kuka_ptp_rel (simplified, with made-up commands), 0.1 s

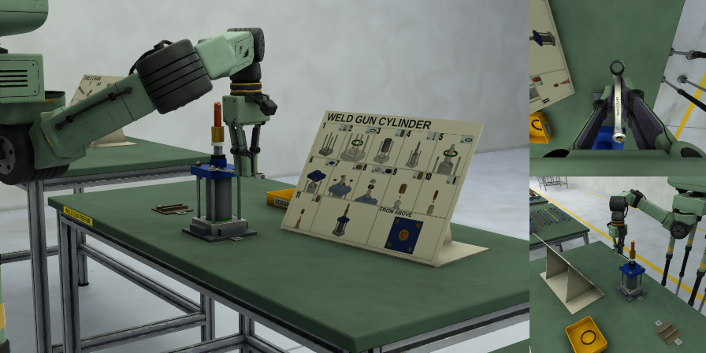R joints 72 111 -74 112 -65 95 130, 643 -80 171, 2 0 -100, -100 -7 -2, 12. Torso joints 570. Base. Camera -193 -1353 408, 56 81 -17, 82 -57 0

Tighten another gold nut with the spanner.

PTP_REL {A1 0.18, A2 -0.13, A3 0.10, A4 0.15, A5 -0.05, A6 0.05, A7 0.70}
GRIP(0.4)
